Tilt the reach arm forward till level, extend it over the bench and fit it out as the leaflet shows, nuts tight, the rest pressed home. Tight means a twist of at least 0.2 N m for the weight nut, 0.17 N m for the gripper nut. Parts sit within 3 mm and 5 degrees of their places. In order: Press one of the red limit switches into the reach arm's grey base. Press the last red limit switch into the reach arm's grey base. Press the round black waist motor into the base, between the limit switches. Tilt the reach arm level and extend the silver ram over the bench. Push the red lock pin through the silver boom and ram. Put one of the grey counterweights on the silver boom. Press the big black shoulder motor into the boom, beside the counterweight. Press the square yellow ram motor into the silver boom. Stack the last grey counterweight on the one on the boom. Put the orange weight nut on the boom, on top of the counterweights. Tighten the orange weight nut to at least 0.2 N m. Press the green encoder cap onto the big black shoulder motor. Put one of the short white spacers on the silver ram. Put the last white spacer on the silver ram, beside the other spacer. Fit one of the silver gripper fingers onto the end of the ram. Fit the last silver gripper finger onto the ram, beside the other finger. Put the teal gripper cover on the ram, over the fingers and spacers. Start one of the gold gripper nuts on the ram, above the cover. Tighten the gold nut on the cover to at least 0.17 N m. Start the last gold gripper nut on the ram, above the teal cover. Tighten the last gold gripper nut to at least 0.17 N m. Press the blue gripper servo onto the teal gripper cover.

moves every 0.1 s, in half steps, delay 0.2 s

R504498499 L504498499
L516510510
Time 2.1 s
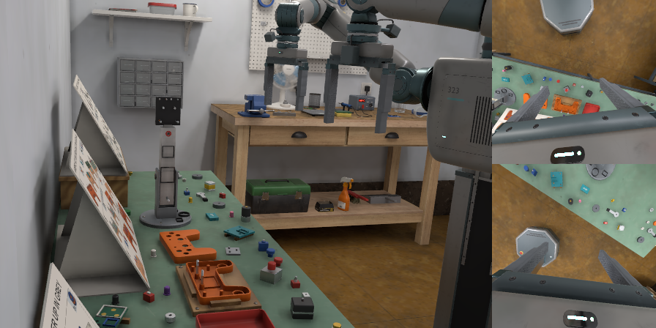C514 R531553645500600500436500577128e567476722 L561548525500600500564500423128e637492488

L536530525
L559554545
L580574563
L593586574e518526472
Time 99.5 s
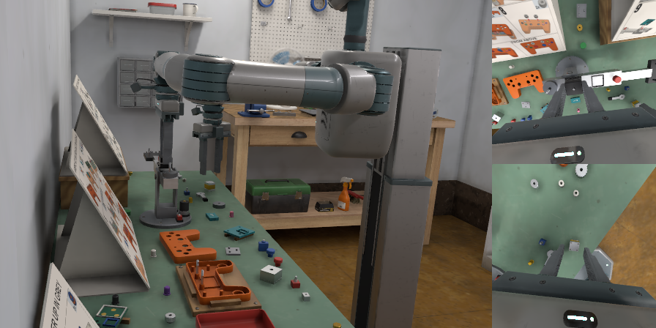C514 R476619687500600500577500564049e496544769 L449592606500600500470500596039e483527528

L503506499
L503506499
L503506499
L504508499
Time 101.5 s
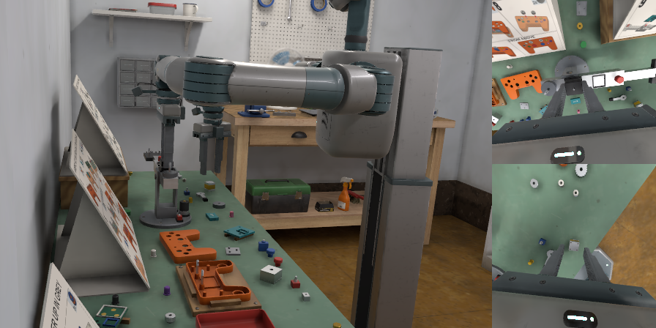C514 R476619687500600500577500564049e496544769 L450595606500600500471500596039e483528528

hold
hold
hold
L504492499501500498510
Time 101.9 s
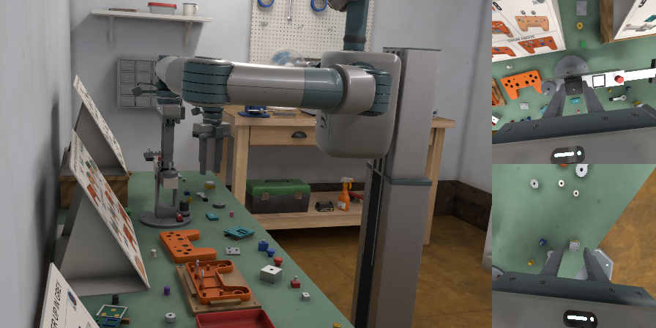C514 R476619687500600500577500564049e496544769 L450595606500600500471500596039e483528527

hold
hold
hold
hold
hold
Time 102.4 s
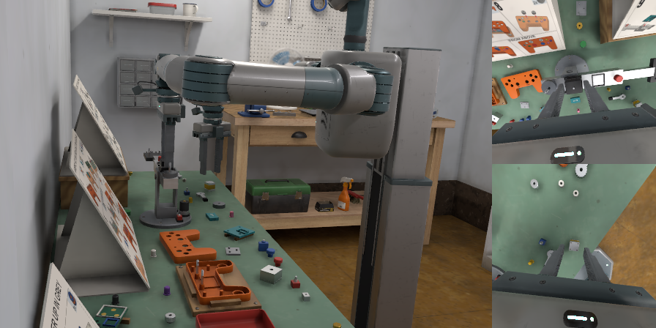C514 R476619687500600500577500564049e496544769 L450593606500600500471500596049e483528527

hold
hold
R503512499500500500490
R503530499
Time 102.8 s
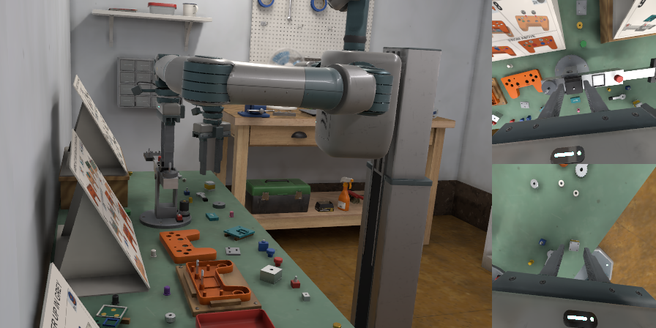C514 R476619687500600500577500564049e496544769 L450594606501600500471500596049e483528528

R503548499
R503556499e498524493
R501550498
R503538499
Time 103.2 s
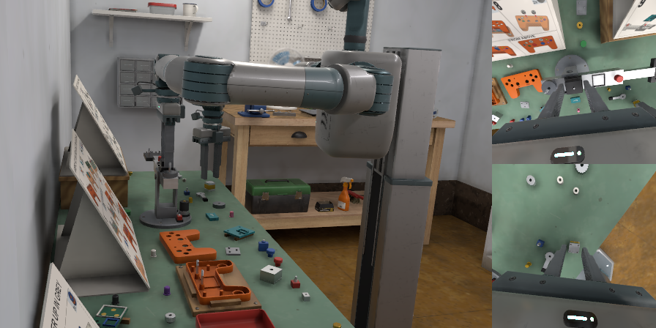C514 R476624687500600500577500564039e496546769 L450594606501600500471500596049e483528528

hold
R503508499
hold
hold
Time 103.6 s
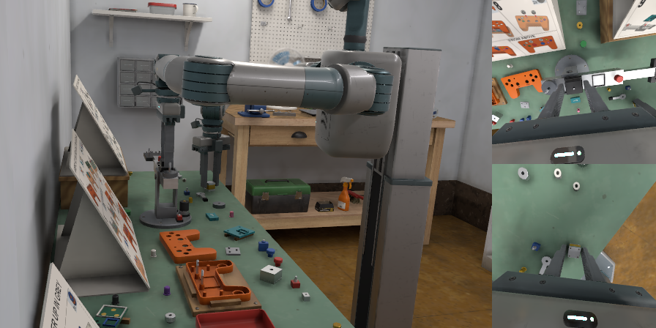C514 R476631687500600500577500564039e496549768 L450594606501600500471500596049e483528528

hold
R502498501500500500461
hold
hold
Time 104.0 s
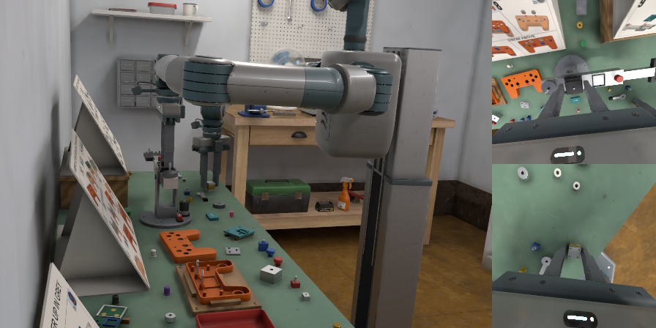C514 R476631687500600500577500564036e496550768 L450594606501600500471500596049e483528528

R501498498
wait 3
R503466499500494500500 L503466499
R503428499500486500500 L509436492
R501384498500472500500 L538426462e520458465
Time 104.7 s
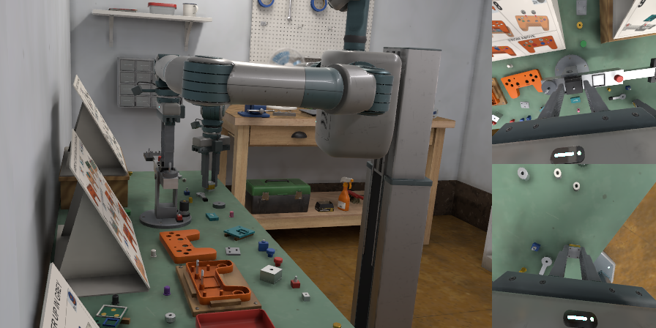C514 R476631687500600500577500564027e496550768 L450594606501600500471500596049e483528528

R503356499500460500500 L575440428e545462423
R501342492500454500500 L602464399
R496340480502450501500 L615482387500500500500
R481356451503448499500e453422452 L618494382
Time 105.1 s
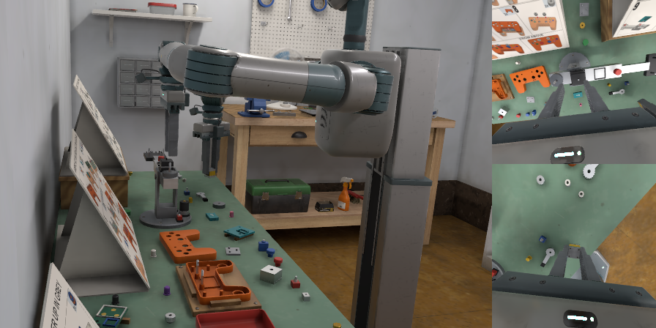C514 R475615687500600499568501573027e496541769 L455584602500600500471500596049e486522522

R464380420503448499500e430432421 L618500382
R448422387501448498500e412450387 L618510384
R438456367500448500500 L615526387
R435482355500448500500 L598562405
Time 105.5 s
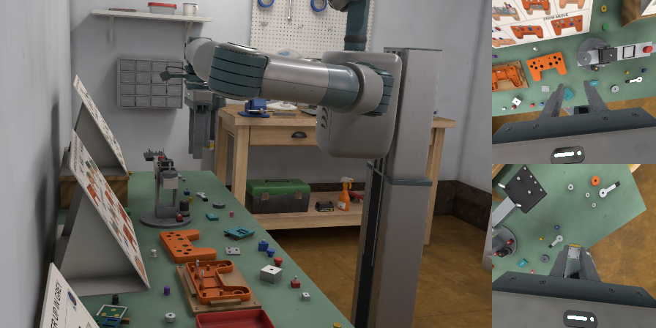C514 R473591681500600500544500590027e490528764 L474582583499600500471500596049e501521502

R432494352499450502500 L578598427
R433498350499450502500 L548618457
R430500352497450503500 L526616479
R434502359497450503500 L510592495500502500500
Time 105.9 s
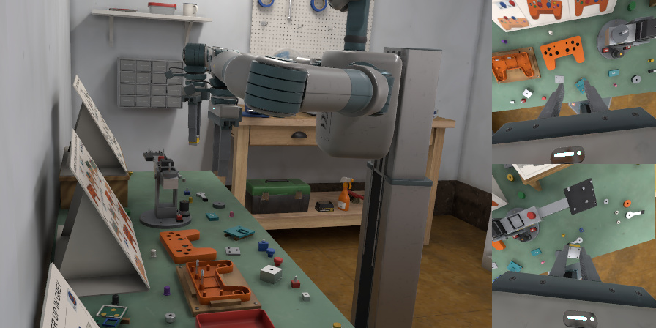C514 R462586658501600501515499599027e475525741 L490591566500600500471500596049e518527486

R439504369497454503500 L504566499e505532498
R449510390499460502500 L504536501
R458518412499468504500 L504514501499500502500
R474526445499478504500 L503504503
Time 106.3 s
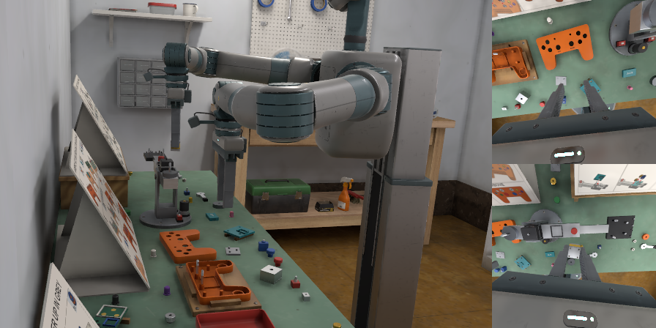C514 R450586633501600500486500599027e466525717 L493608563501600500471500596049e522537483

R486530474
R494522494
R500512500
hold
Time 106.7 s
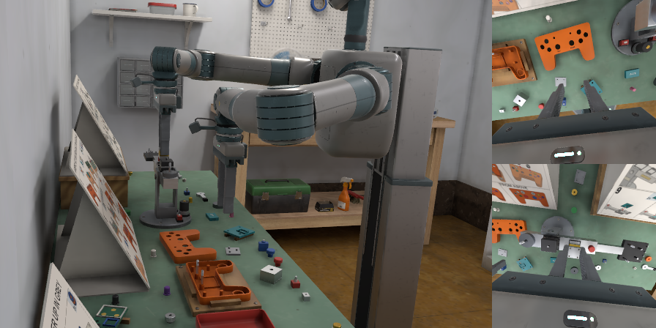C514 R445590621500600501472499596027e464528704 L494610563500600500471500596049e522537484

hold
hold
hold
hold
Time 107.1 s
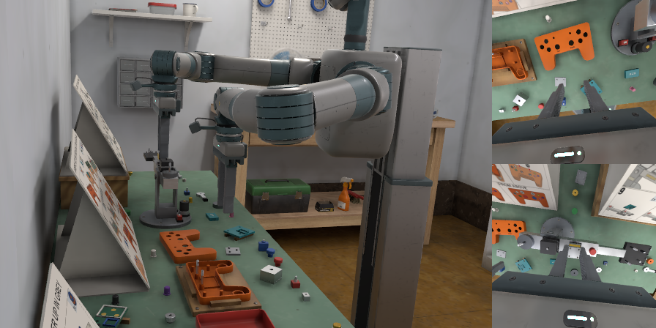C514 R445592621500600500471500596027e464529704 L494610563500600500471500596049e522537483

hold
R502498507 L501496504
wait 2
L501498504
hold
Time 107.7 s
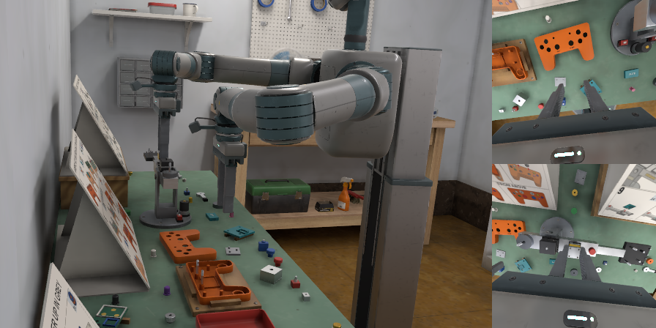C514 R445592622500600500471500596027e464529704 L493610563500600500471500596049e521537484

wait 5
R503500503
R503502503
R503504503
R503506503
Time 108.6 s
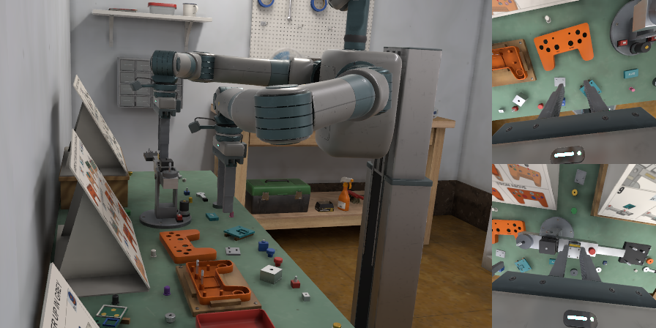C514 R445592622500600500471500596027e464529705 L493610564500600500471500596049e521537484

R503506503
R503508503
R501508503
R501506503
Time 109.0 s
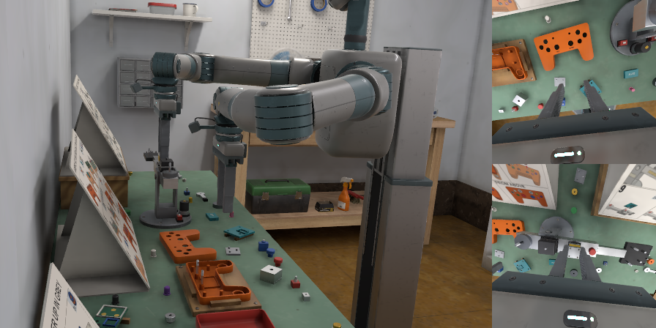C514 R445593622500600500471500596027e464530705 L493610564500600500471500596049e521537484

R501504503
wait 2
R501512503
R501522503e499510497
R501524503e499510497
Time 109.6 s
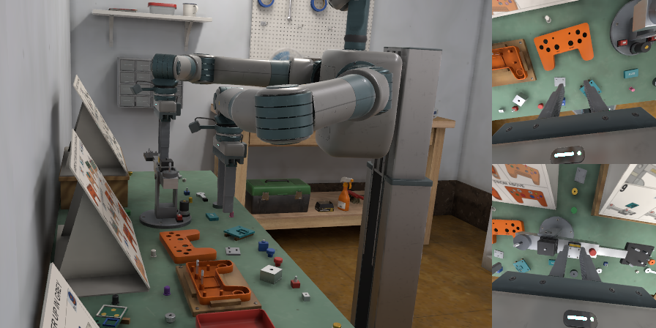C514 R445594622500600500471500596027e464530705 L493610564500600500471500596049e521537484

R501524503501498498500
hold
hold
hold
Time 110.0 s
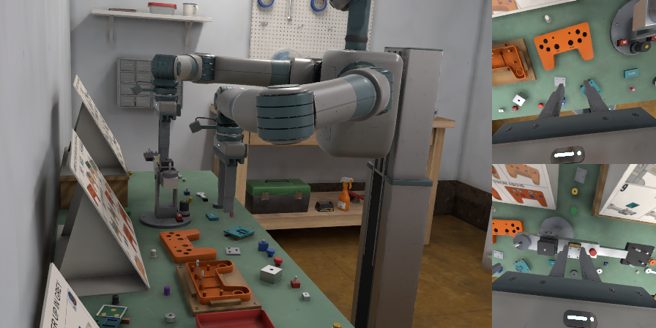C514 R445595622499600500471500596027e464530705 L494610564500600500471500596049e521537484

R501508503
R501496503
R501492503500500500500
hold
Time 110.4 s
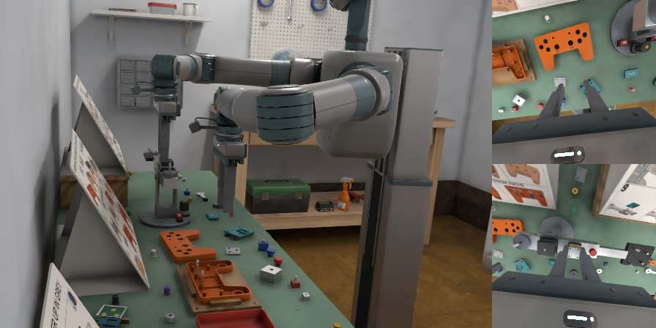C514 R445595622500600500471500596027e464530705 L493610564500600500471500596049e521538484

hold
hold
hold
R501492503500500500510
hold
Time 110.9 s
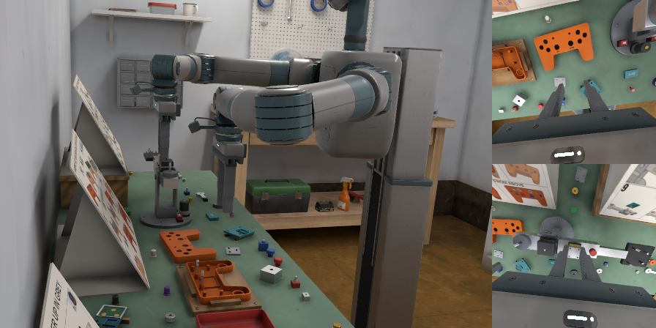C514 R445595622500600500471500596027e464530705 L493610564500600500471500596049e521537484

hold
hold
hold
hold
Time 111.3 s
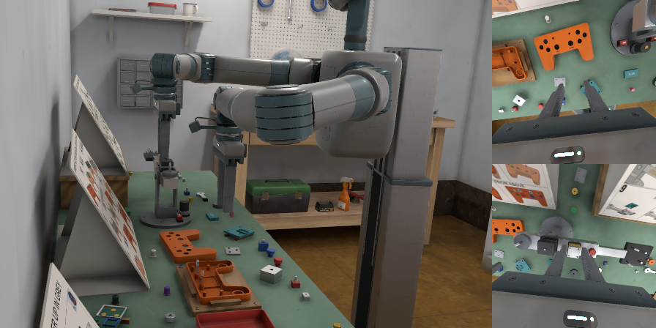C514 R445594622500600500471500596037e464529705 L493610564500600500471500596049e521537484

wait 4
R504470501
R501442509
R497428546500496500500
R493440588500494500500
R487462626500492500500e522484609
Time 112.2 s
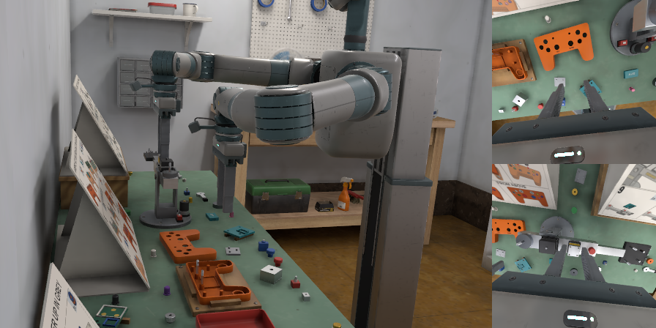C514 R445590622500600500471500596037e464527705 L493610564500600500471500596049e521537484

R484480647500492500500e530490622
R484492653500492500500
R484496653500492500500 L502498505
R484498653501490498500 L501500528
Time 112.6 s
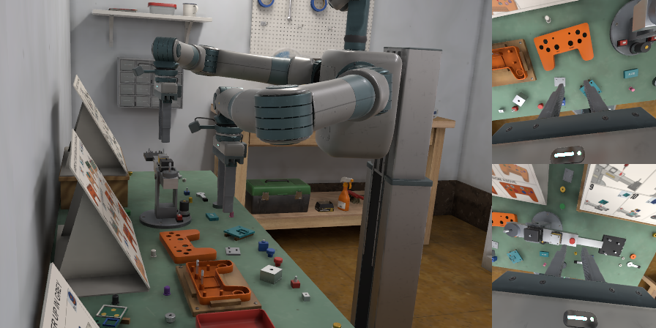C514 R443582639500600500467500594037e467524721 L493610564500600500471500596049e521537484

R484498653501490498500 L496502560
R483500655503490499500 L492504597
R481500656502492501500e561504601 L489506625
R481500654502492501500e561504593 L490506642
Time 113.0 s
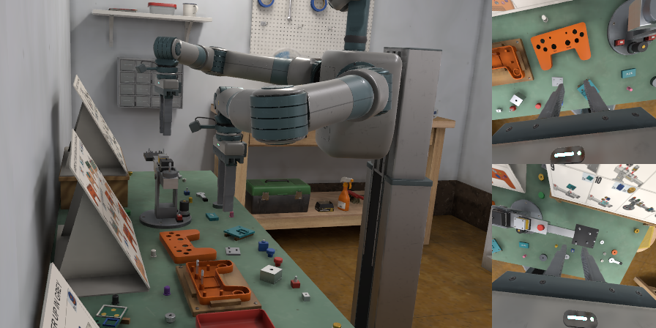C514 R439582665500600499462501592037e475525742 L493610567500600500471500596049e517538487

R484500653500492500500e566502590 L490506649
R484506651500492500500 L491506649
R486518647500492500500 L490506647
R486548628502490501500 L490506647
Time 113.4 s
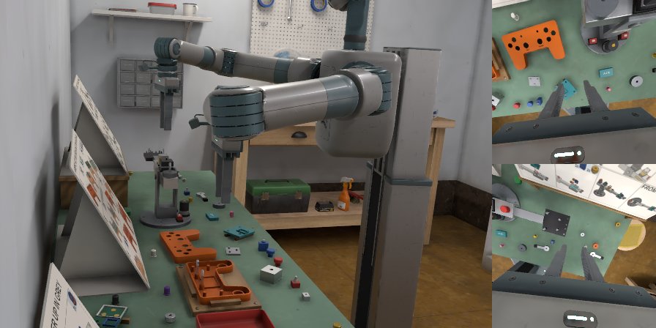C514 R436582691500600500457500590037e486526759 L491611590500600500471500596049e497541505

R490582604502490501500 L490506647e429510651
R494614568502490501500 L490508647
R497630535502492501500 L490510640
R500626513502492501500e504550501 L491514626
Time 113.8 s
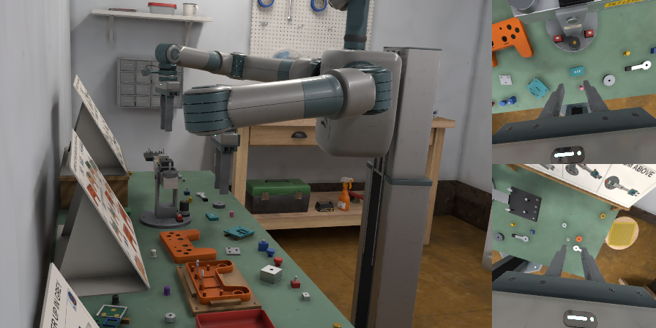C514 R433589713500600499452501588037e496530770 L489613615500600499471501596049e482543531

R502612501e498540495 L492520603
R503584497501496503500e498532495 L495524570
R503558497 L499526540
R503530497499498502500 L501518517
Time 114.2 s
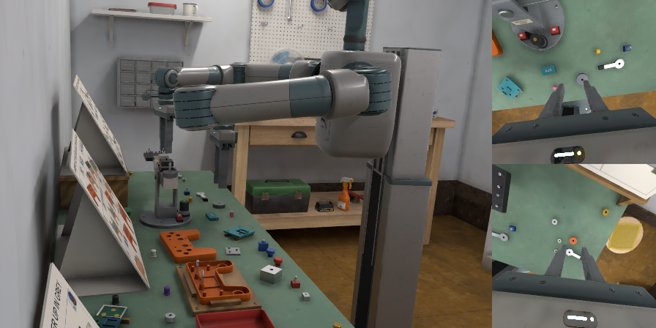C514 R432611718501600500448500586037e498538772 L487615637500600499471501596049e475546553

L502510505
R501502498
hold
hold
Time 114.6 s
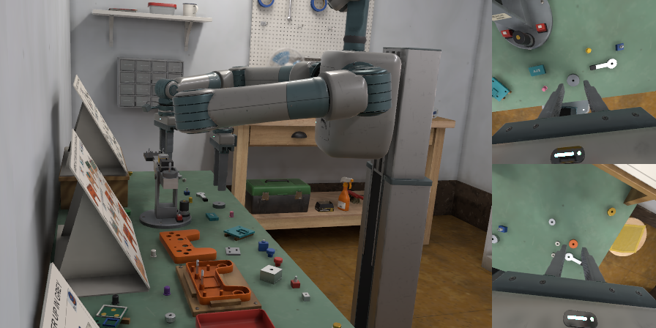C514 R432619718500600500447500585037e498541772 L486619642500600500471500596049e475548558

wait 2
R503496497
R502496494 L502498494
R502494494
L502498494
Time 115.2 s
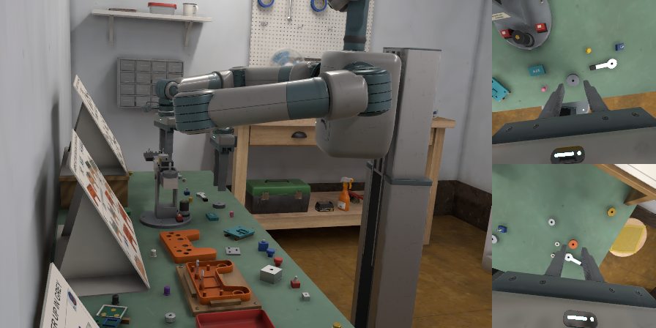C514 R432619718500600500447500585037e498542772 L486619642500600500471500596049e475548558

hold
hold
hold
L503516497
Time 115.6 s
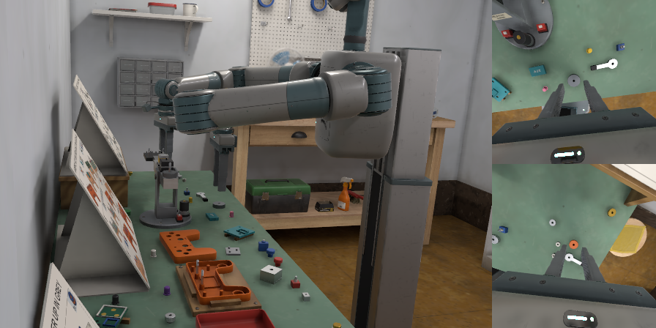C514 R432619718500600500447500585037e498542772 L486619641500600500471500596049e475548558

L506534496
L506556494
L506564496
L503558497
L503544497
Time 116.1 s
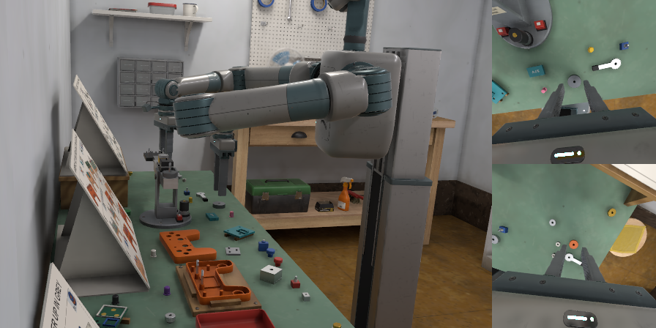C514 R432619718500600500447500585037e498542772 L487624641500600500471500596049e475552557

L503526499
hold
L503502499
hold
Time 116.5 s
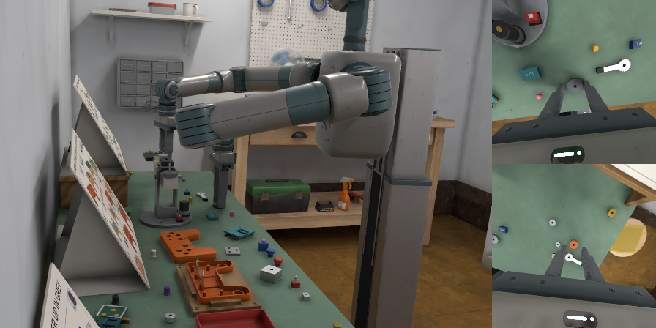C514 R432619718500600500447500585037e498542772 L487632641500600500471500596049e477557557

hold
L503498499500500500460
L503498499500500500460
L503498499500500500460
L501498498500500500490
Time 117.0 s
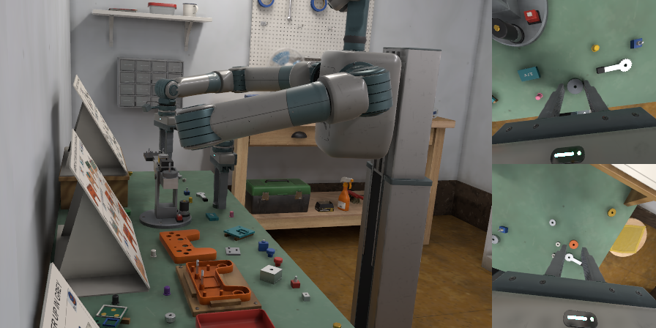C514 R432619718500600500447500585037e498542772 L487633641500600500471500596049e477557557

L501498498500500500490
L501498498500500500490
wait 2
L503466499
L503432499
L502390501
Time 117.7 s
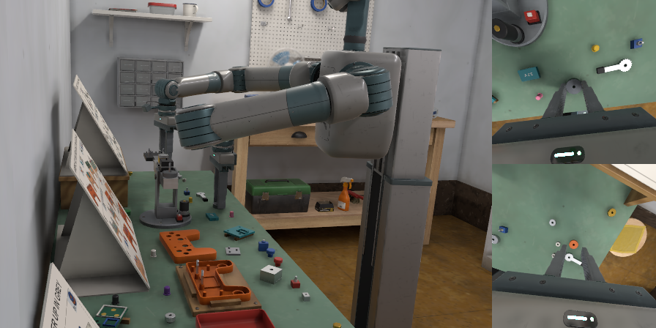C514 R432619718500600500447500585037e498542772 L487633641500600500471500596039e477557557

L503364499
L503346499
L501340496
L496342488
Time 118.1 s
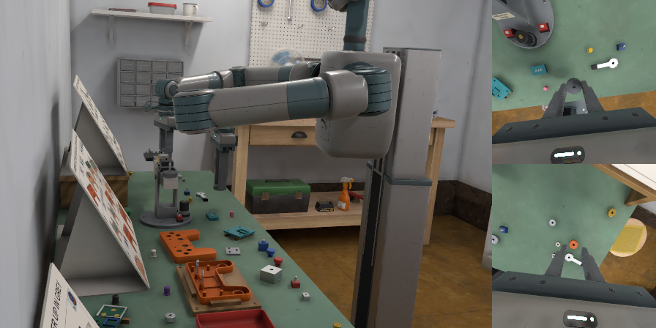C514 R432619718500600500447500585037e498542772 L487615641500600500471500596039e475548557

L484350471
L466376440
L445408407
L428446383e532470386
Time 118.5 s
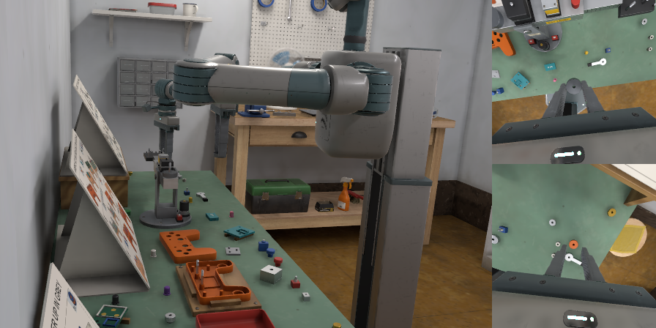C514 R432619718500600500447500585037e498542772 L485589638500600500471500596039e474531556

L419474371
L417490366
L416496368
L421500372
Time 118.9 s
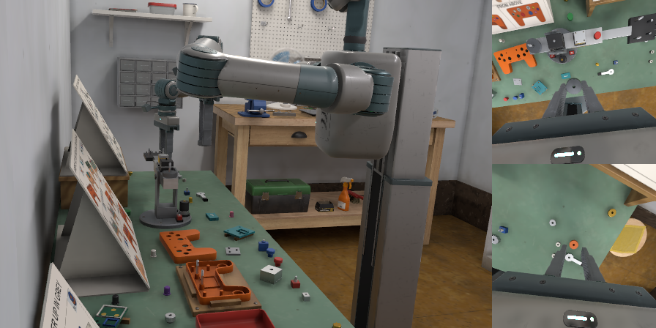C514 R432619717500600500447500585037e498542772 L473580619500600500471500596039e479524538

R503498499 L426504382
L437510398
L451518420
L471526448
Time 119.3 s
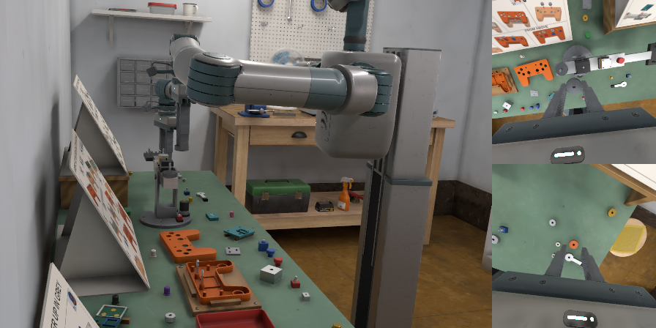C514 R432619718500600500447500585037e498542772 L459580599501600500471500596039e486526521

L486528472
L495520490
hold
hold
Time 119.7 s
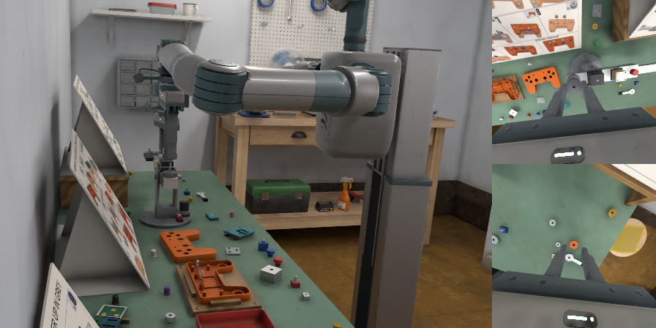C514 R432619717500600500447500585037e498542772 L454585590500600500471500596039e490529514

hold
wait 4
L506500500
L509504499
L509506499
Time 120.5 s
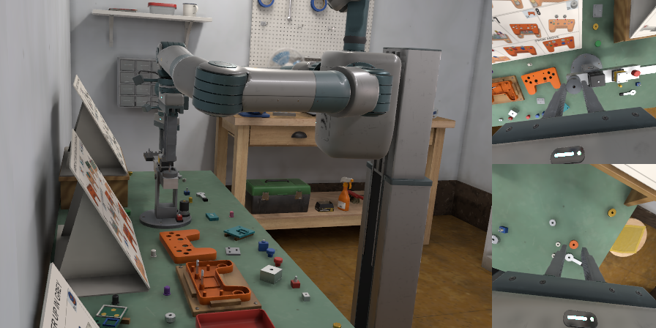C514 R432619717500600500447500585037e498542772 L454586590500600500471500596039e490530514

L505506498
L503506499
L503506499
L503508499e500500500
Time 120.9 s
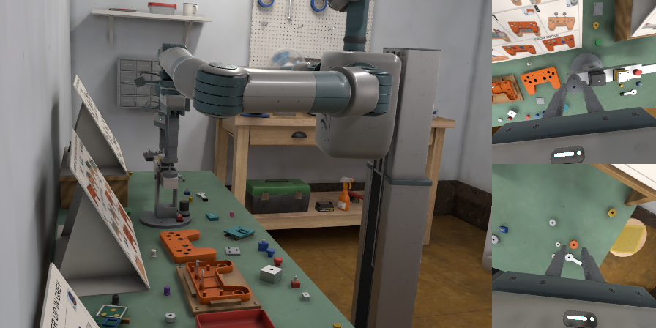C514 R432619717500600500447500585037e498542772 L455587590500600500471500596039e490531514

L503510499
hold
hold
hold
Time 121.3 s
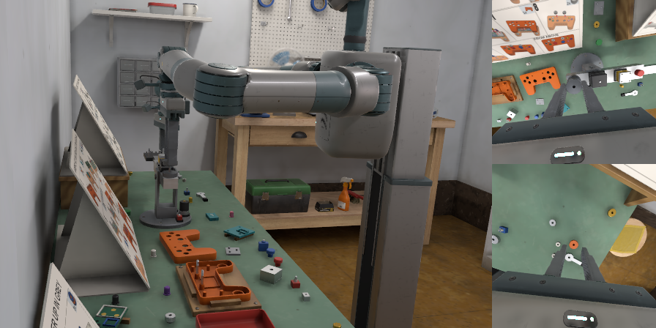C514 R432619717500600500447500585037e498542772 L455589590500600500471500596039e490531514

hold
L503506499
L503512499
L503520499
L503522499
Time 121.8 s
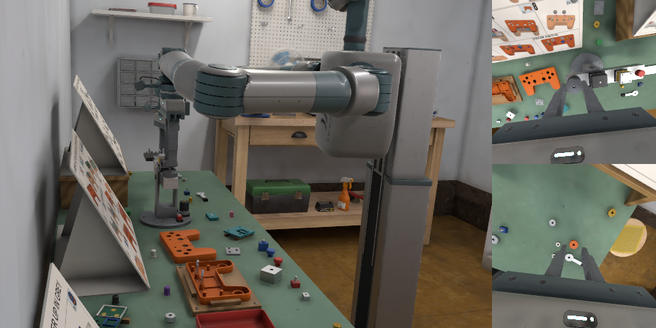C514 R432619717500600500447500585037e498542772 L455590590500600500471500596039e491532514

L503520499
L503514499
L503508499
L503502499
